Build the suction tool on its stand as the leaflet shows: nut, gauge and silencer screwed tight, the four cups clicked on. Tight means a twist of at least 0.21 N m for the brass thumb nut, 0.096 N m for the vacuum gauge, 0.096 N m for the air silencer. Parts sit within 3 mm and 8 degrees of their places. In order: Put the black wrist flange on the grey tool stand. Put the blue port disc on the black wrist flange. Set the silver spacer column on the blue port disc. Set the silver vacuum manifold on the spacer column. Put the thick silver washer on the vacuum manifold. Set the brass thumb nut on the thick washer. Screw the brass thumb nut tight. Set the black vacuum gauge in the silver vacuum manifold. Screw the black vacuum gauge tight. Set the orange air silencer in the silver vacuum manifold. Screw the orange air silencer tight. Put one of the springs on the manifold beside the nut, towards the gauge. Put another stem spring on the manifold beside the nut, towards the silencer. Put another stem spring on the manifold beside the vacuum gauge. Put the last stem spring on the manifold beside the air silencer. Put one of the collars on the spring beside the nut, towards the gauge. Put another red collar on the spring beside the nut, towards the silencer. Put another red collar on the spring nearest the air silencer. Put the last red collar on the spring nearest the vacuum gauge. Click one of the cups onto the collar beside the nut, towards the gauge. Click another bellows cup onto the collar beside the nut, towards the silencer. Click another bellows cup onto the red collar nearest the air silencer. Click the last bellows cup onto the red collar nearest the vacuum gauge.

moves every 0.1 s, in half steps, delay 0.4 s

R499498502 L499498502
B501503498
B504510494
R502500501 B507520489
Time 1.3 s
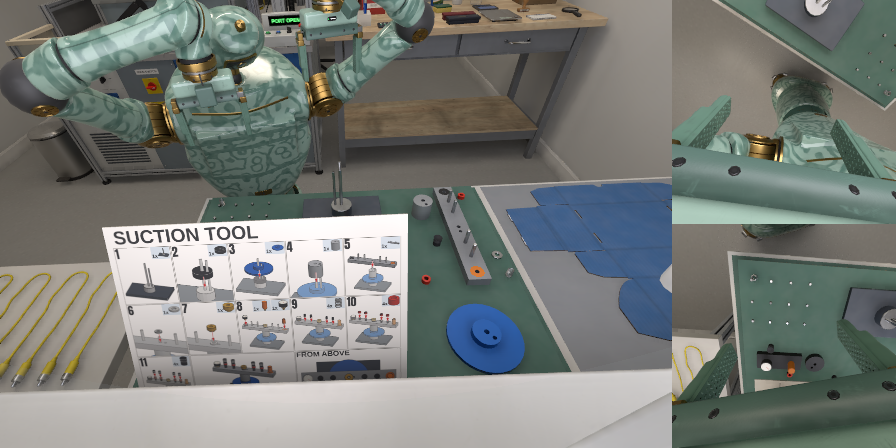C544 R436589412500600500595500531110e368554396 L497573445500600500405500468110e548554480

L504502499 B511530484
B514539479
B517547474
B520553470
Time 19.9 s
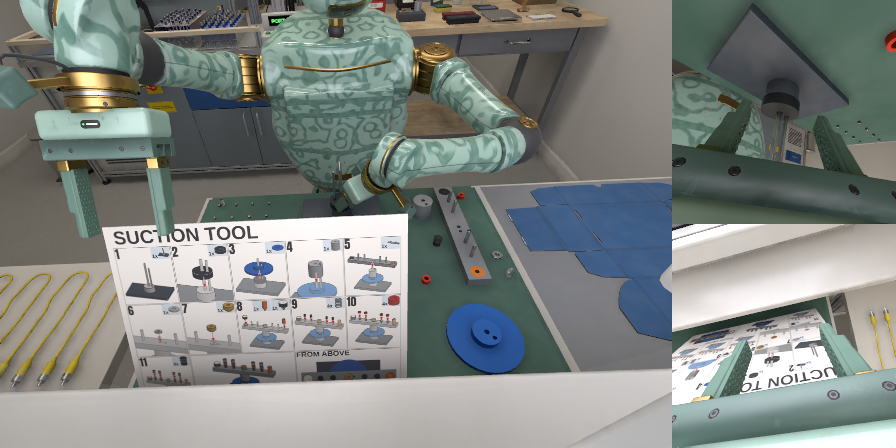C544 R443565316501586450400500498075e413546404 L510623392464581547421500439068e591590401

L564500409498424499500e546520533
L564502409498420499505
L565506407501418498500
L567508408501418498500
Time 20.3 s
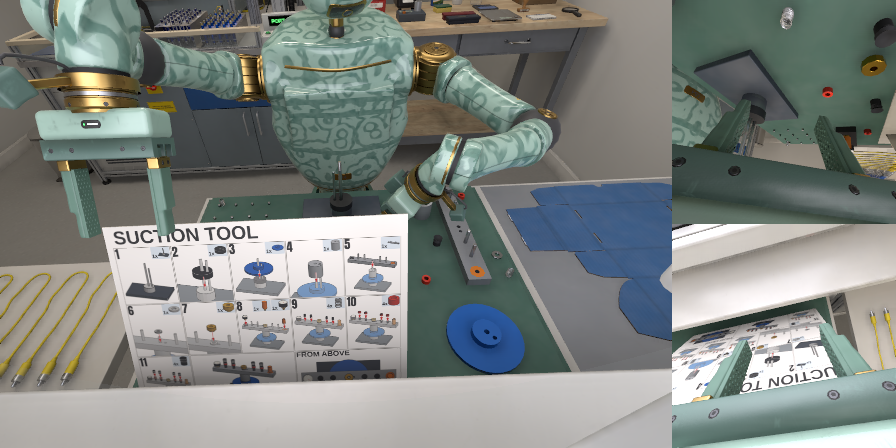C544 R443566316501586450400500498075e413546404 L523622373448582526456500410071e603591407

L569510408499420497500
L571512409499424497500
L570514411501430498500
L571518413501434498500
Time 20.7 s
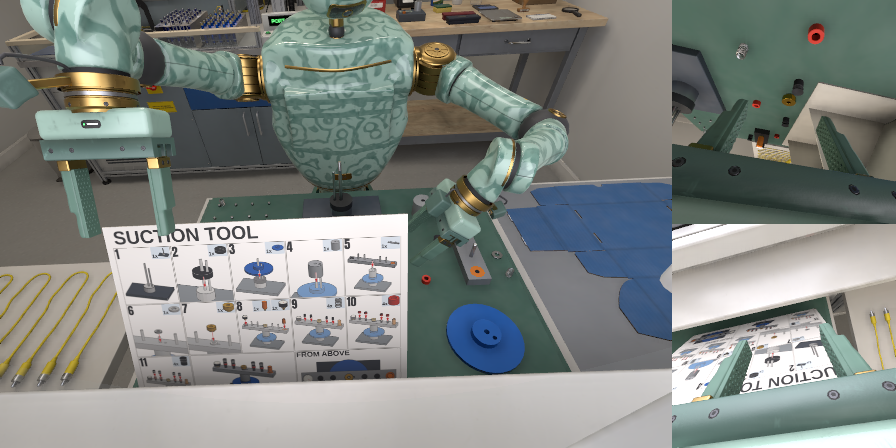C544 R443565316501586450400500498075e413546404 L538623353444582493514501401076e610594413

L567524420501444498500
L558528430499456497500
L538530451499472497500
L521526473
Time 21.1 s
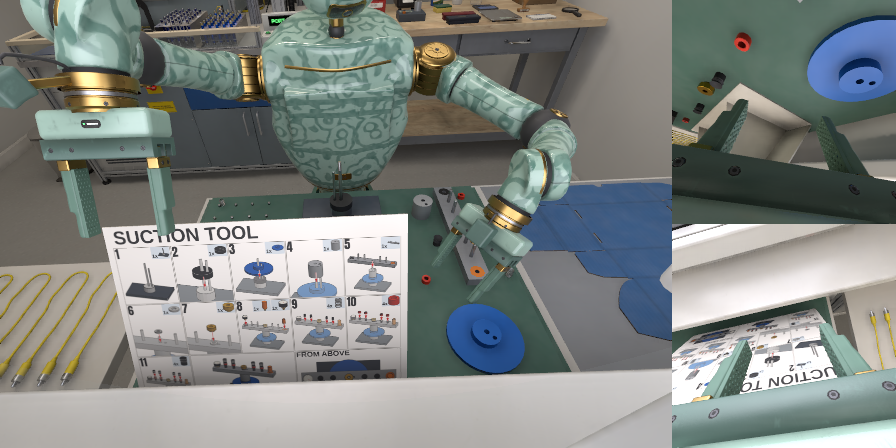C544 R443565316501586450400500498075e413546404 L553626334456583466562501422076e611595414

L507516490
hold
hold
hold
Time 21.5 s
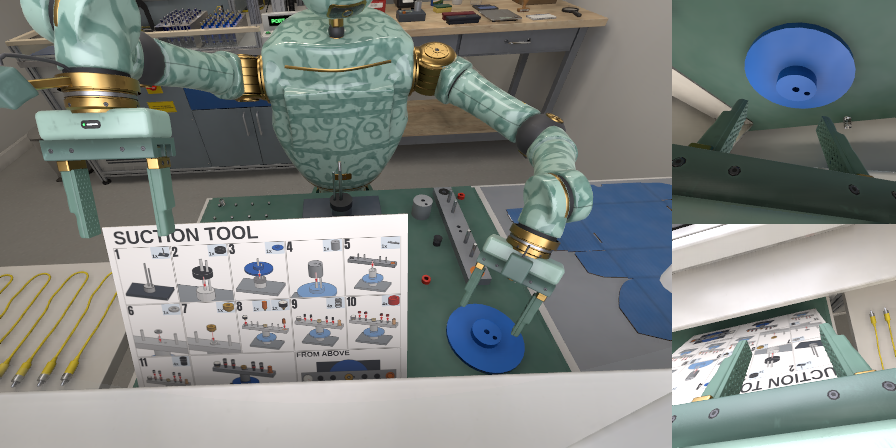C544 R443566316501586450400500498075e413546404 L563632322466584458578500437076e608597412

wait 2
L501508498500498500491
L501520496500498500488
L501532498
L500538500
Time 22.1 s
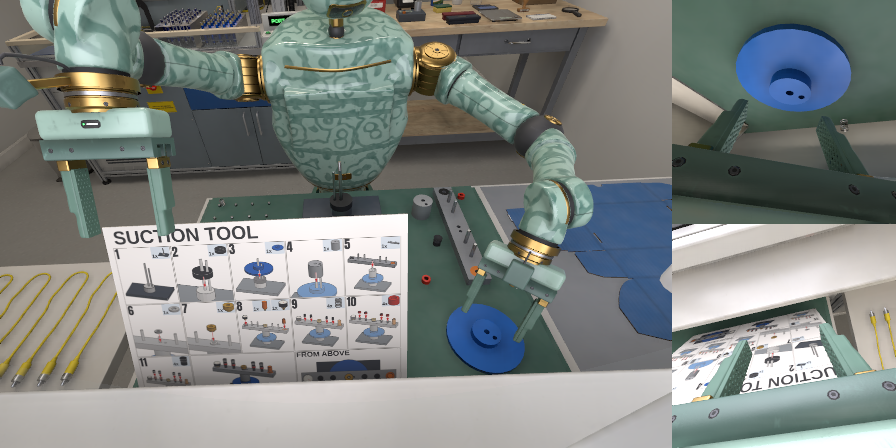C544 R443566316501586450400500498075e413546404 L563633322466584457578500437076e608597412

L500532500
L498518499
L497508501
L499502502
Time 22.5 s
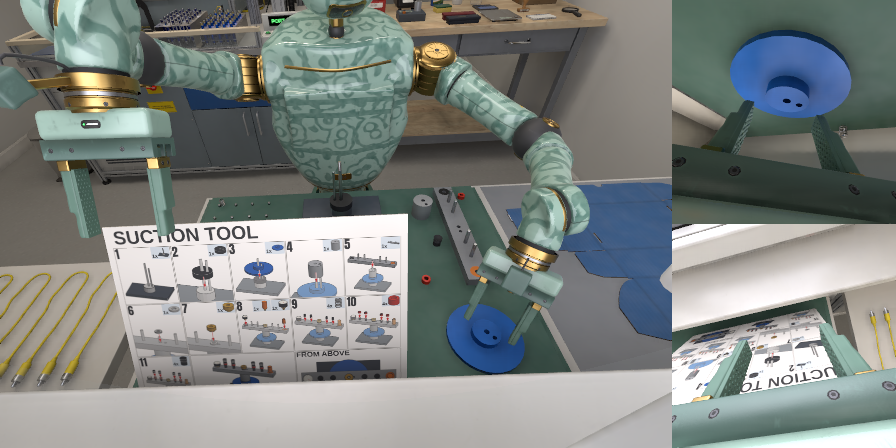C544 R443566316501586450400500498075e413546404 L563638321466584457578500438064e607600412

hold
L501500503502500501460
L501500503502500501460
L499500502500500500460
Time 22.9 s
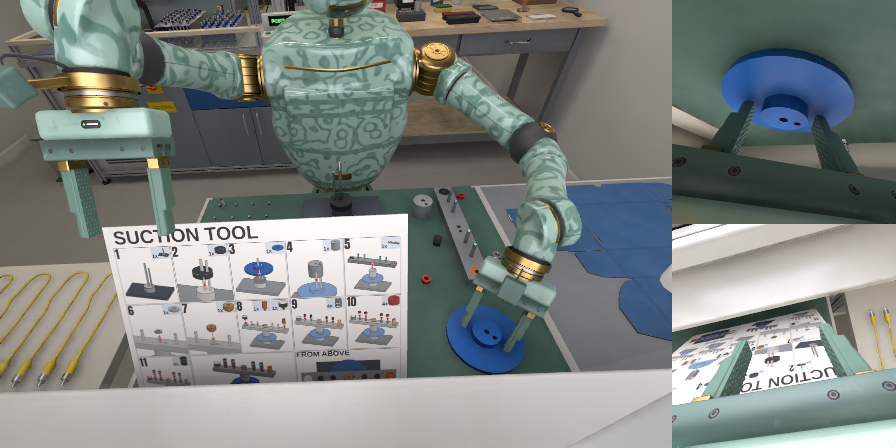C544 R443565316501586450400500498075e413546404 L563642321466584457578500438064e606601412

L500500500500500500490
L500500500500500500490
L500500500500500500490
hold
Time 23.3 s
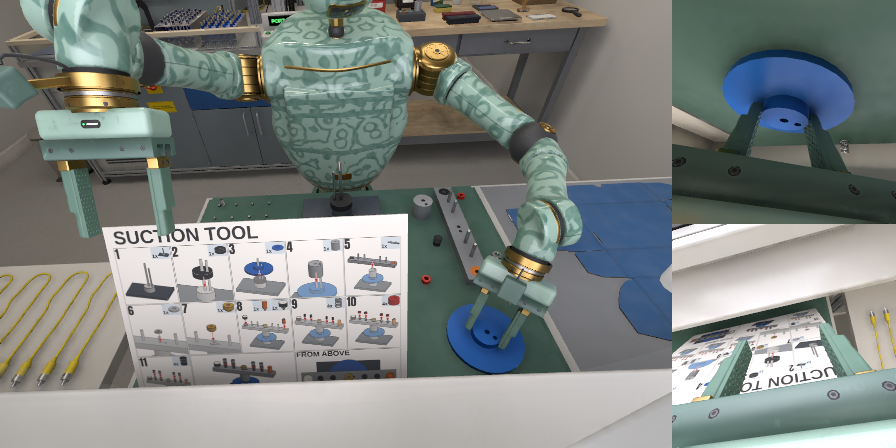C544 R443566316501586450400500498075e413546404 L563642321466584457578500438047e606601412

hold
hold
L499500502
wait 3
L499484502
L496464505500506500500
L484436516498522499500
L471418533498540499500
L459414550500556500500
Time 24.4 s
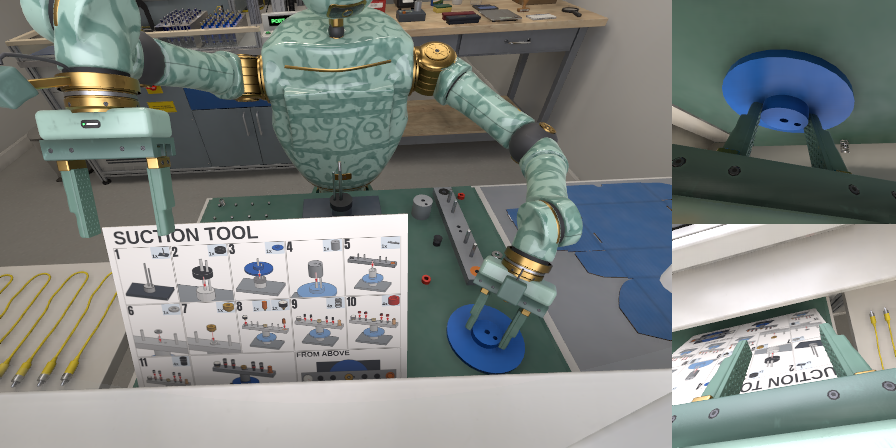C544 R443566316501586450400500498075e413546404 L563641321466584458578500438047e606601412

L449418562500568500500
L442426572499578502500
L437432579499584502500
L436440585500590500500
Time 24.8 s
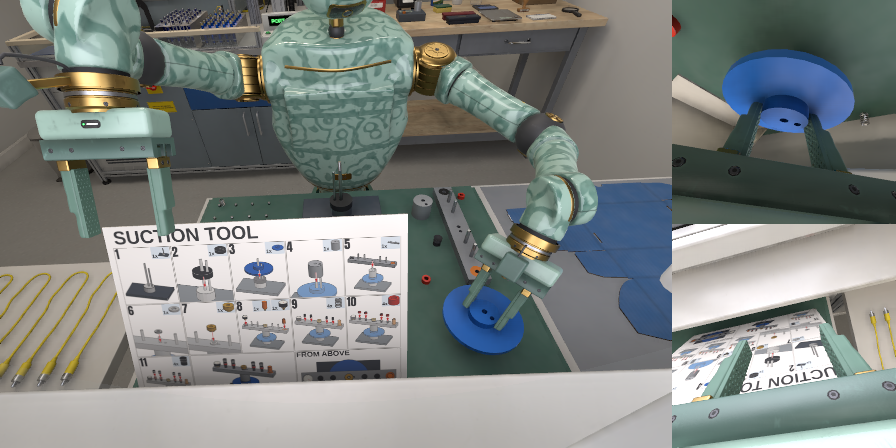C544 R443565316501586450400500498075e413546404 L557626328456584468559500419047e608593411

L435444587500594500500
L437450587500594500500
L438454590500594500500
L438456590500592500500
